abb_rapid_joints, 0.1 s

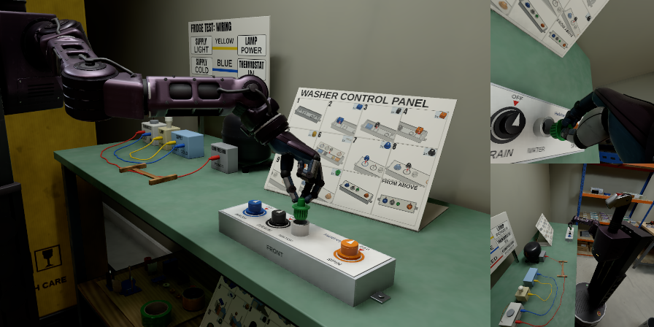R joints 113 127 -108 83 51 -57 12, 114 -724 119, -28 -18 -94, 61 -79 -3, 4, tips 13 31 104, 20 44 105, 7 50 106, -9 36 47, -18 35 43. Torso joints 710. Base. Camera -557 -1039 380, 81 52 -26, 54 -84 0
MoveAbsJ [112.8,127.1,-108.3,82.7,50.6,-57.3,11.7], vmax, fine, tool0;
g_MoveTo 3.7;
Set_thumb [12.7,30.7,104.1];
Set_index [19.8,43.7,104.7];
Set_middle [7.0,50.2,105.7];
Set_ring [-8.7,36.4,46.8];
Set_little [-18.3,34.9,42.6];
Set_torso [709.9];
Set_base [0.0,0.0,0.0];

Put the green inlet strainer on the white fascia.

MoveAbsJ [114.2,128.9,-108.6,84.1,50.9,-54.8,12.6], vmax, fine, tool0;
g_MoveTo 0.0;
Set_thumb [11.7,45.0,98.8];
Set_index [19.3,42.1,104.0];
Set_middle [4.7,37.5,99.2];
Set_ring [-9.0,35.9,46.3];
Set_little [-17.9,34.4,42.9];
Set_base [0.0,-0.1,0.0];
